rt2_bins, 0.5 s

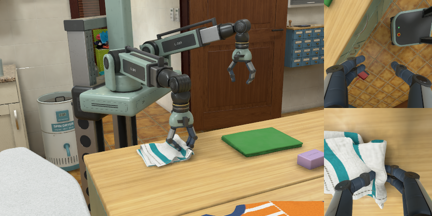R 414 -428 865, 0 0 -100, 71 71 0, 8, tips 0 -11 138, 12 14 143, -12 15 143. L 522 85 1013, 0 0 -100, -98 18 0, 58, tips 0 38 145, 12 -37 147, -12 -37 147. Camera 853 -1560 1404, -39 87 -30, 92 40 -4

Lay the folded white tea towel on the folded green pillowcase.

0 126 126 128 128 128 128 224 128 118 133 128 134 131 128 134 131 128 128 128 128 128 128 137 128 128 128 128 128 128 128 128 128
